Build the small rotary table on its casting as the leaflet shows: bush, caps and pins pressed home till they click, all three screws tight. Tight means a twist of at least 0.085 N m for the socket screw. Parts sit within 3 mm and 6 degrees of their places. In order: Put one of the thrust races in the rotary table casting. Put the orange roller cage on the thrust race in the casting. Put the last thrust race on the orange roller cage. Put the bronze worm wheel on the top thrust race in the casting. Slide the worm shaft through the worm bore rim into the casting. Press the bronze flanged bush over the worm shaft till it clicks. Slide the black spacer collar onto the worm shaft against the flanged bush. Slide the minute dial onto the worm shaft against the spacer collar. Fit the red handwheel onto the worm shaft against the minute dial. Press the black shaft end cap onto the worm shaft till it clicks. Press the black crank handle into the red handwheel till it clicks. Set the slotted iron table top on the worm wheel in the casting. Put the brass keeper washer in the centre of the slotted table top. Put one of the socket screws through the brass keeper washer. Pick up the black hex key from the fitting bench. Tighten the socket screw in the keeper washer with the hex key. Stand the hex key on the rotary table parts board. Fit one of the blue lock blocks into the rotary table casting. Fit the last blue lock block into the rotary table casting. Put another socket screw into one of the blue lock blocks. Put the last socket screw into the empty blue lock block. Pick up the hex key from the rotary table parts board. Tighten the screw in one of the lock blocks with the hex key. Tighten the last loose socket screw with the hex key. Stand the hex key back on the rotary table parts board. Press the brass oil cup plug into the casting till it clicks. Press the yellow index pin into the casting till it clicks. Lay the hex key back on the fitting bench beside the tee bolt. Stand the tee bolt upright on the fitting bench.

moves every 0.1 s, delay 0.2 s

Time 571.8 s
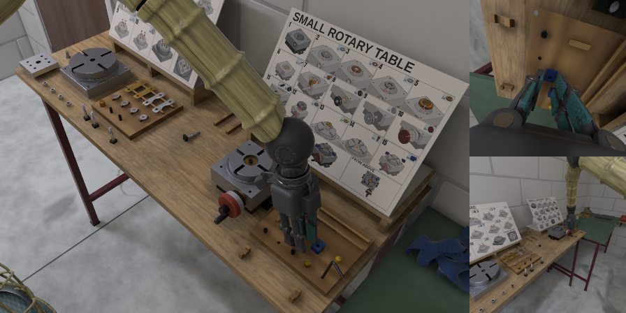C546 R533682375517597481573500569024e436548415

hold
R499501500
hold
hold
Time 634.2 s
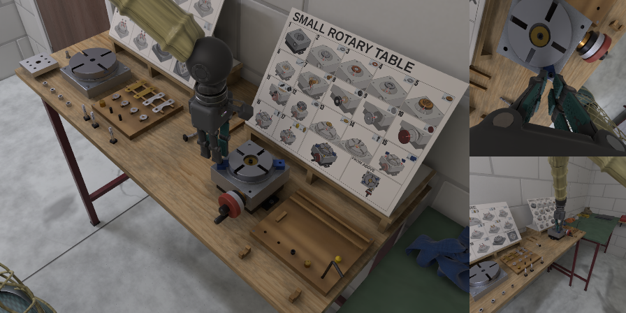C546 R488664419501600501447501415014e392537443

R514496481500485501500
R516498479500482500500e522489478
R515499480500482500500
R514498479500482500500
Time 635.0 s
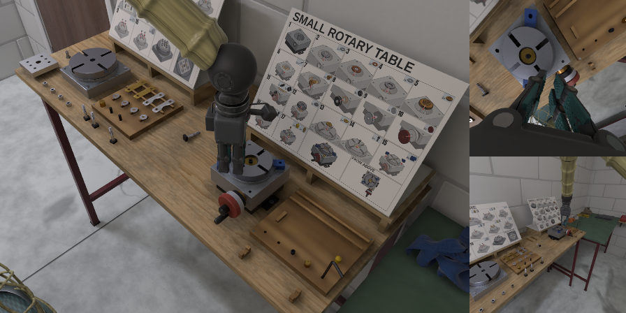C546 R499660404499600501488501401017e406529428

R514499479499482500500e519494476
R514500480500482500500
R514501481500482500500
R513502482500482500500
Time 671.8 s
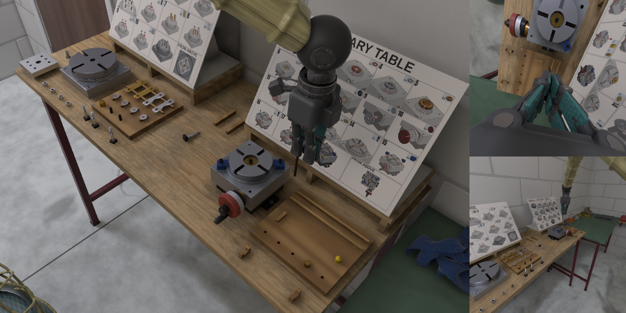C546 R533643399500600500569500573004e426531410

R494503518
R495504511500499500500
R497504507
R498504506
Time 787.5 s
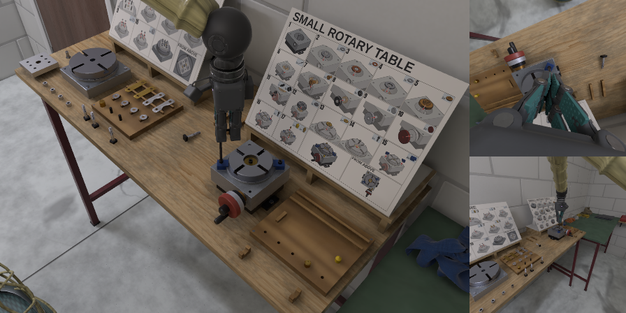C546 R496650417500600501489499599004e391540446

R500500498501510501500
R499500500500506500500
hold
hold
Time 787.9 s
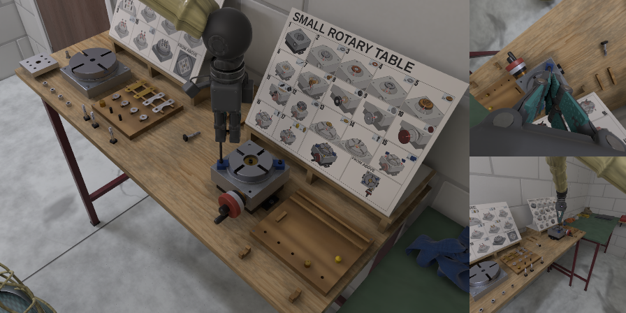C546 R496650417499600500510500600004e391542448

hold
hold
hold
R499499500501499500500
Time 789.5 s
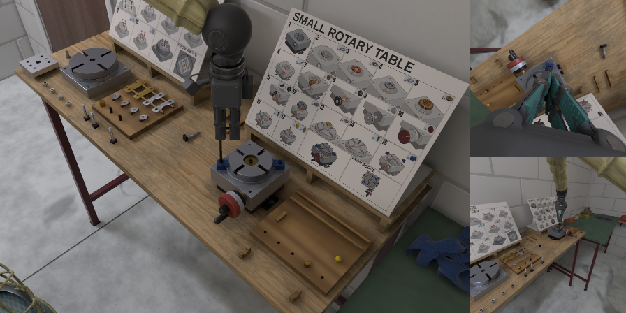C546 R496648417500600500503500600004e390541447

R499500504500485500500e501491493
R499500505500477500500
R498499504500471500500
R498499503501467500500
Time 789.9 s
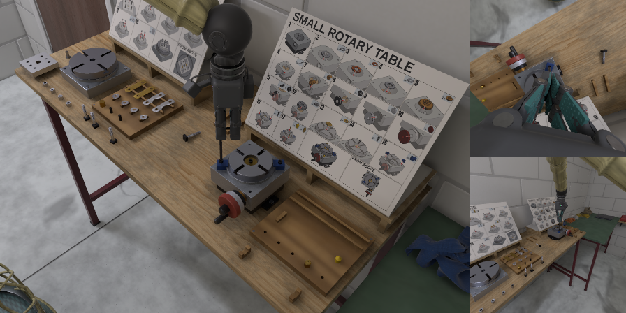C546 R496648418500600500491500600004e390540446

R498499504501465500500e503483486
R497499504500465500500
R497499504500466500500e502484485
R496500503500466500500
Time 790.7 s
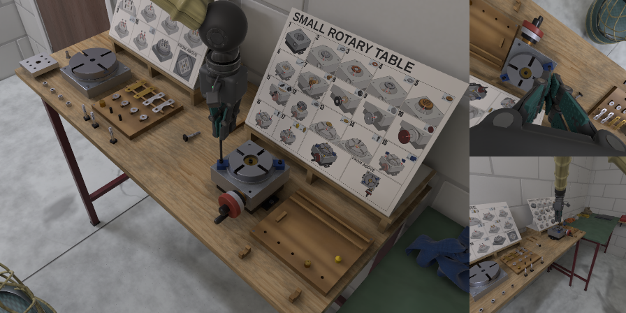C546 R493648421500600500410500544004e392527434

R494499501500465500500
R494499498501465500500
R495499498501466500500
R496499499500466500500e503491488
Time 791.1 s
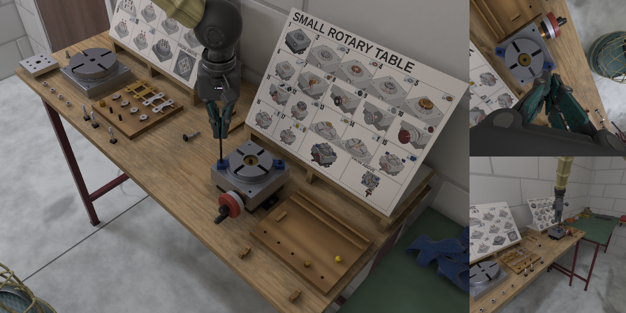C546 R491648421500600500400500493004e394519426

R495500498500465500500e502494492
R496500498500466500500e500496495
R497499496500466500500e499499498
R497499496500465500500e499499498
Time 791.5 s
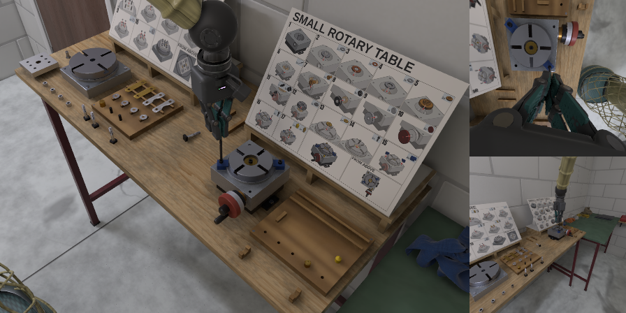C546 R489648420500600500417500444004e396515419

R497500496500465500500e499499499
R497500497500466500500e499500501
R498500497500466500500e500499499
R499499496500465500500e500499499
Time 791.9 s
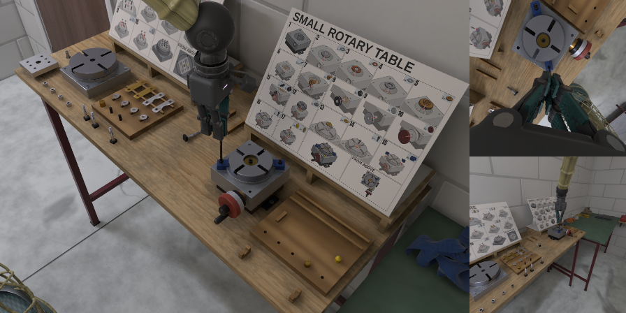C546 R488648418500600500457500410004e395514418

R500499495500465500500e500500500
R500500495500466500500e501500499
R500500495500466500500e502500499
R501500495500465500500e501500500
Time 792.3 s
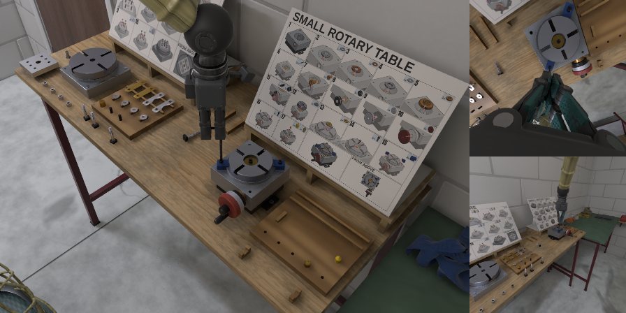C546 R488648417500600500509500400004e395514418

R502500496500465500500e502500498
R503500496500465500500e502501499
R503499497500466500500e502501501
R503499497500465500500e503500499
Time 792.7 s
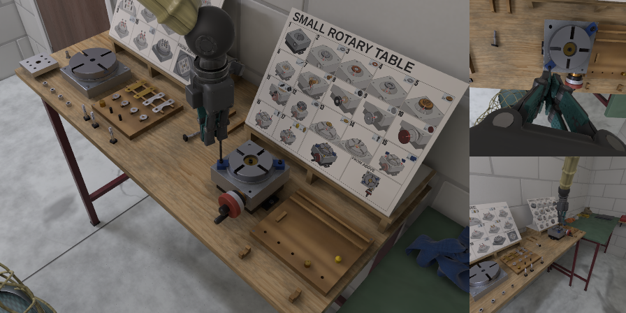C546 R489648415500600500558500418004e396514417

R504500498500465500500e503501499
R504500498500465500500e502503501
R504500499500466500500e502502500
R504499500500465500500e502502501
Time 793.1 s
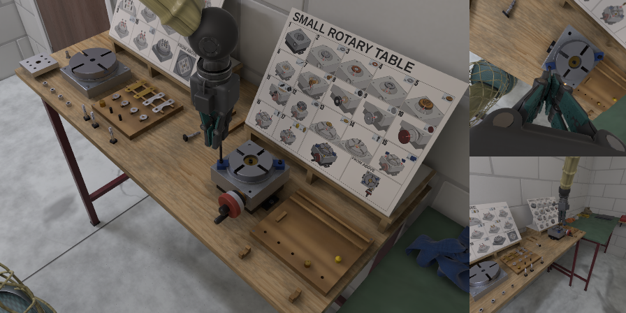C546 R490648413500600500591500459004e397514417

R504499500500465500500e502502502
R505499501500466500500e503502501
R504500501500470500500e502503503
R503500500501474500500e501502501
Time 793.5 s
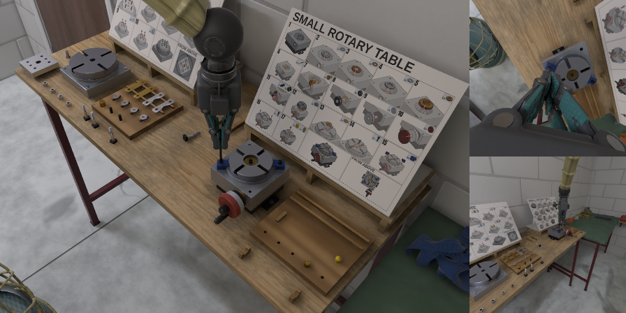C546 R492648413500600500599501510004e398515418

R502499501501481500500
R501499501500489500500e500500501
R500499500500495500500
R499500501500498500500
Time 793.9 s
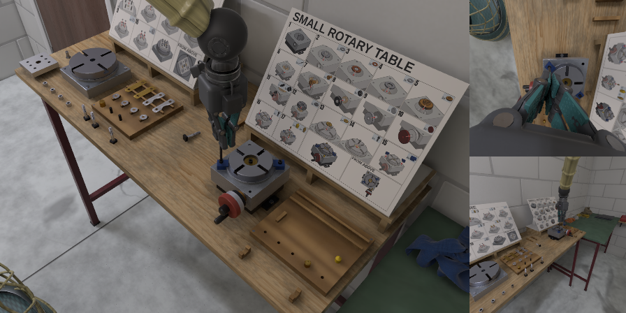C546 R494648414499600500588500547004e400516417

hold
hold
hold
hold
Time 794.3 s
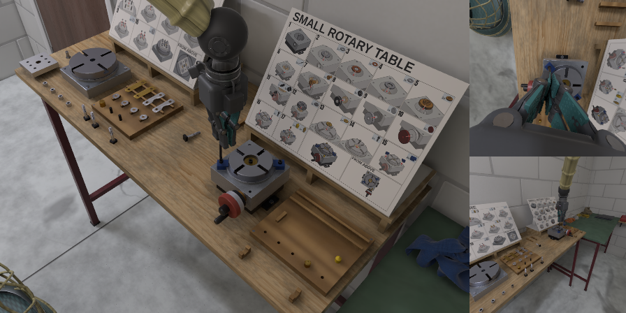C546 R494648414499600500586500552004e400516418

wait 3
R500500500
hold
hold
R500501500
hold
R499501500
R499501500
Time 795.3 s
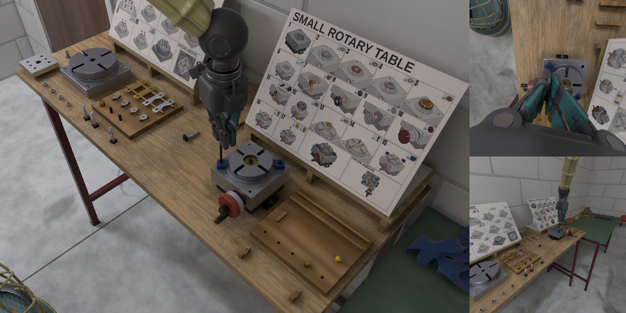C546 R494648414499600500586500551004e400516418

hold
R500501500
hold
R500501500
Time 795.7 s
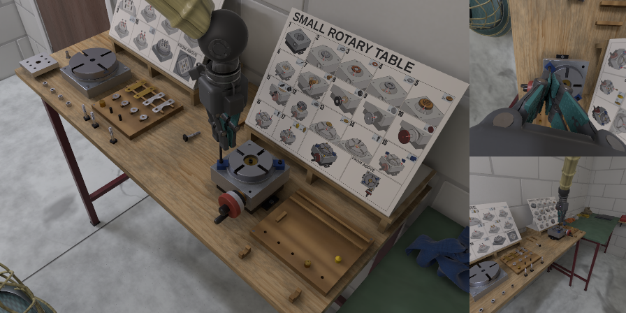C546 R494649414499600500586500551004e400516418

R499501500
R499501500
hold
hold
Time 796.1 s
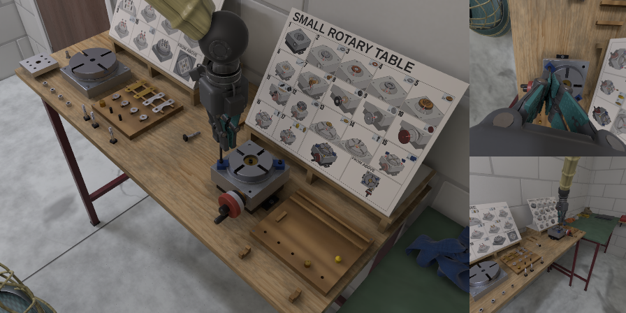C546 R494650414499600500586500551004e400516418

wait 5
R499500500500502500500
R499500499500504500500
R499500499500508500500
R498500500499512500500
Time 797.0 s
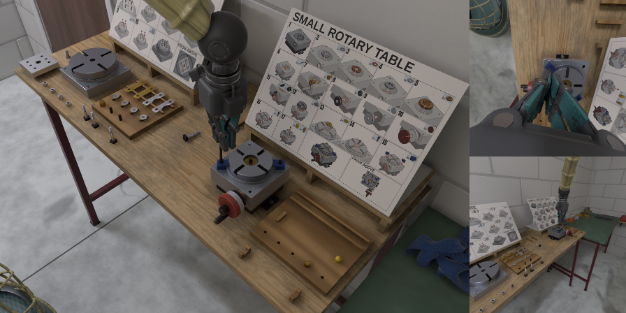C546 R494650413500600500587500550004e400516418

R498500500499516500500
R498500499499518500500
R497500498500518500500
R497500499500518500500
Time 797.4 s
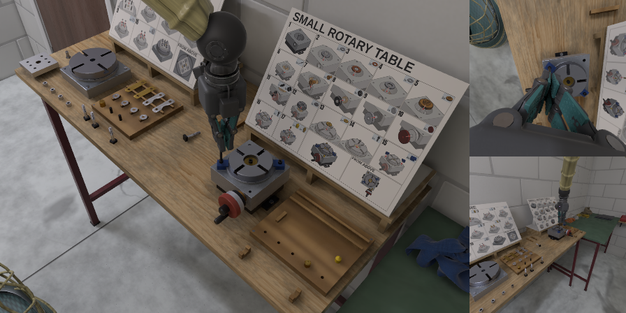C546 R493650413499600500595500531004e399518422

R497500500499518500500
R497500501498518500500
R497500500499519500500
R497500500500519500500
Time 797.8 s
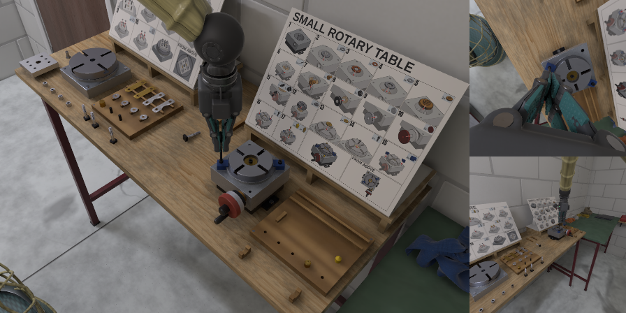C546 R492650413499600501600501504004e396521427

R497500500500518500500
R497500501499518500500
R497500501499519500500
R497500501499519500500
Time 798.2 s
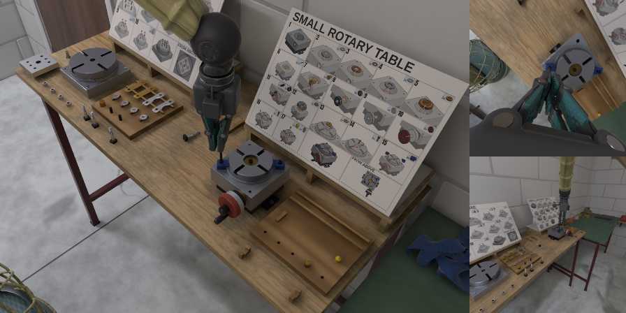C546 R491650413500600501597501476004e393524432

R497500501500518500500
R497500501500518500500
R498500502499518500500
R498500502499518500500e498502503
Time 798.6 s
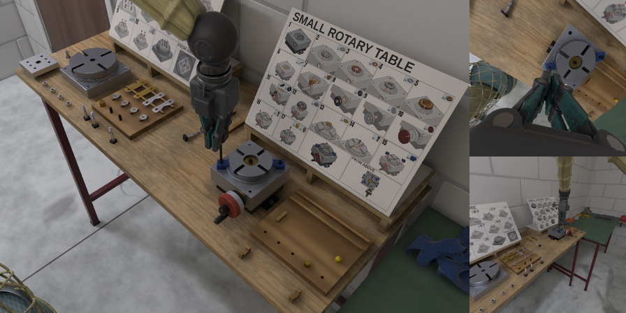C546 R490650413500600500586500449004e390528437

R498500501500519500500e501495495
R498500501501519500500
R498500501501518500500e499501501
R498500502499518500500e500496496
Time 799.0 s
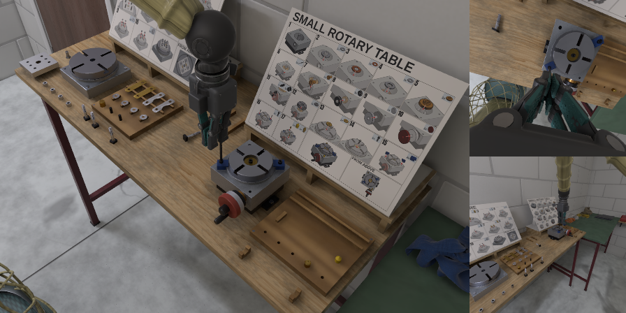C546 R489650414500600500568500427004e389530439

R498500502499519500500
R498500503500519500500e498503503
R499500502500518500500e501496497
R499500502500518500500e502496496
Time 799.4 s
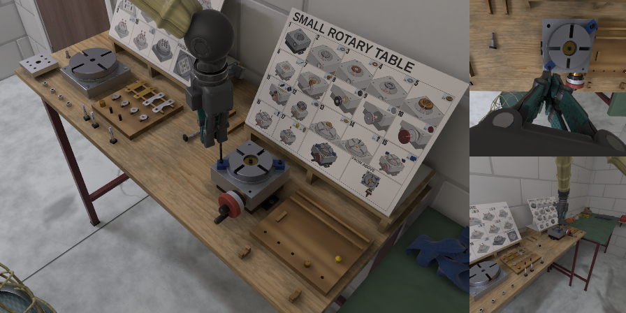C546 R488650415500600500545500411004e388529439

R499500502500518500500
R499500503500518500500e499501501
R499500502500519500500e502496496
R499500502500519500500
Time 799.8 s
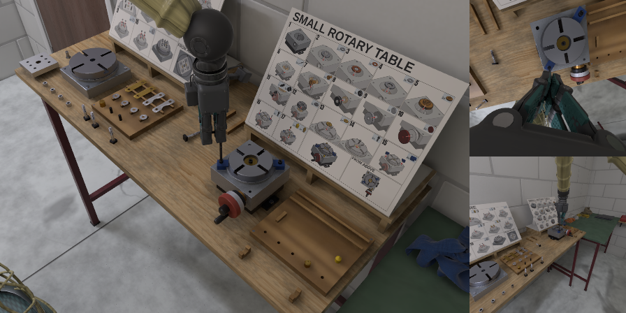C546 R488650416500600500519500402004e388529439

R500500503500518500500e499502502
R501501504499518501500e502497495
R500501502500519500500
R501501501501518500500
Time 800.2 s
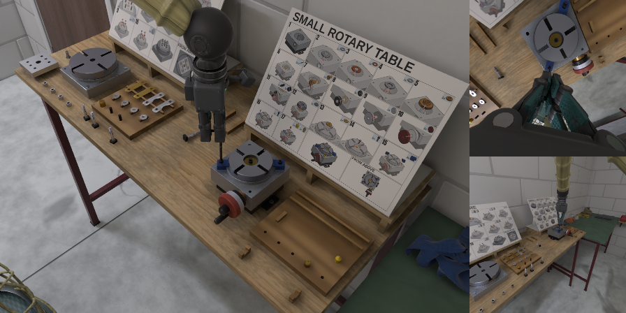C546 R488650417500600500491500400004e388529439

R501501503500518500500e499503504
R501501502499518500500e502497497
R500501501500517499500
R501500501501514500500e500502502
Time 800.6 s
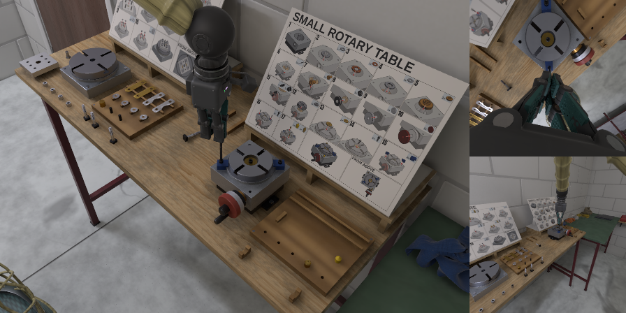C546 R488650418499600500463499407004e388529439

R501500501500510500500
R500501501499506500500
hold
hold
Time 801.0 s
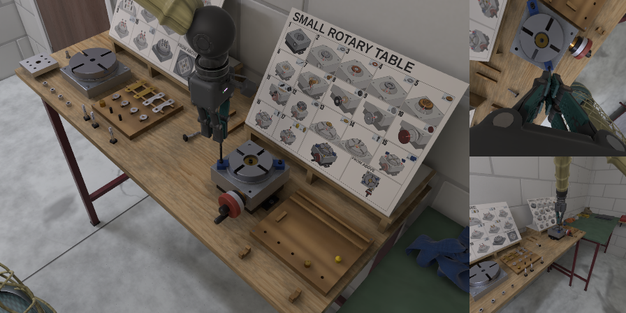C546 R488650419499600501446500416004e388529439

R500500500
hold
hold
R500501500500502500500
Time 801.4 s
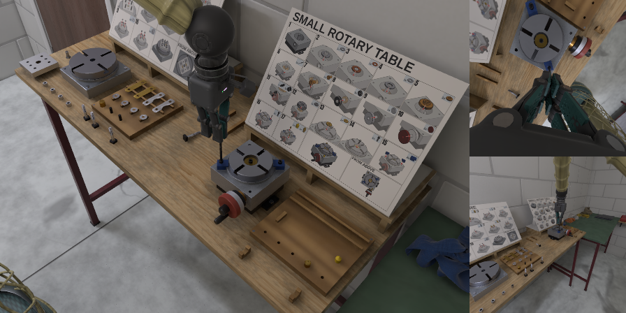C546 R488650419500600500446500416004e387530440

R500501500500504500500e501500500
R500501501500508500500e502496496
R501501501500512500500e503494493
R501501502500516500500
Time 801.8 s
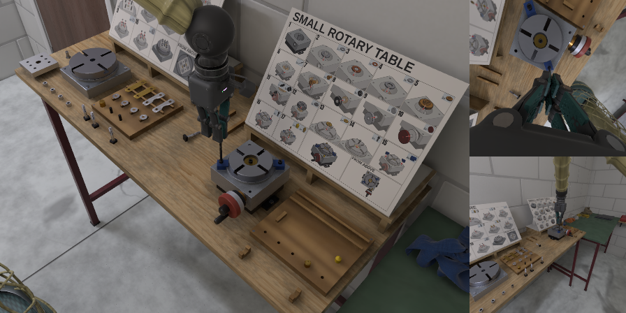C546 R488650419500600500442500419004e388530440

R501501502500518500500e500506505
R502501501500518500500e501504503
R502501501500519500500e505497495
R502501502500519500500
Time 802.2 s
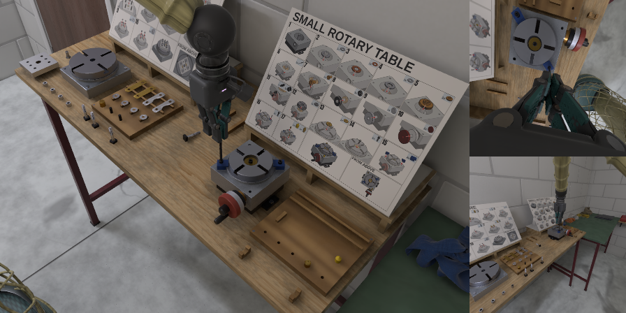C546 R489650420500600500424500435004e388530440

R502501502500519500500e500505504
R502501502500519500500e501504503
R502501500500518500500e505497495
R502501501500518500500e504498496
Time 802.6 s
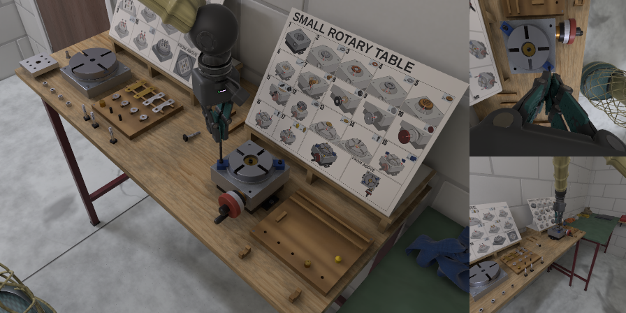C546 R490650420500600500409500459004e388531440

R502501500501519500500
R502501501500519500500
R503501500499519500500e500509508
R503501501499519500500e503500499
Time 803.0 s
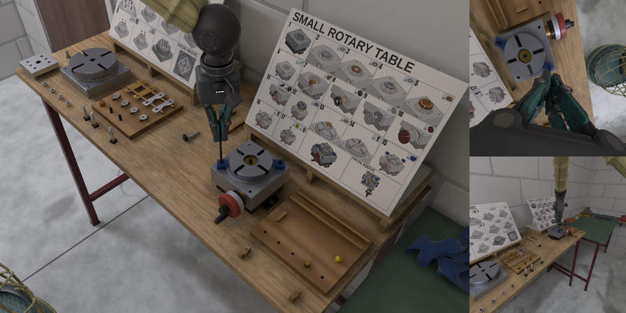C546 R491650421500600501401500486004e389531440

R502500500500518500500e504496495
R502500499501518500500
R502500499501519500500
R502501500499518500500e500506504
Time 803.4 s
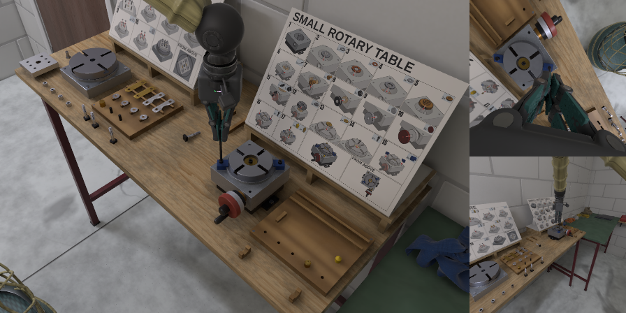C546 R492650421499600500401499514004e390532441

R502501500499518500500e502497496
R501500499500519499500e503497496
R502500498501519500500
R502500499500518500500
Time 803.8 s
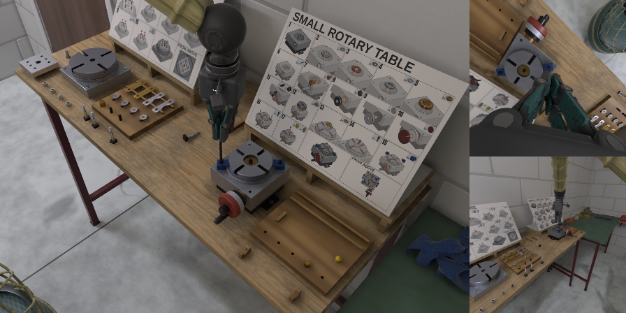C546 R493650421500600500409500542004e391533441

R502501499499519500500
R502501499499518500500e500505504
R502500499500518500500e504495494
R502501498500518500500e503496495
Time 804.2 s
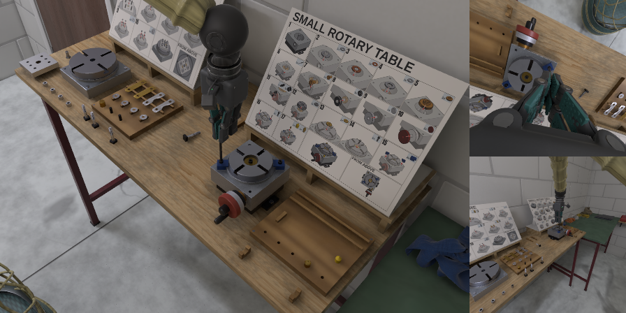C546 R494650420500600500425500566004e391536443

R502501498500519500500
R501501498500519500500
R501500497500518499500
R500500498500518499500
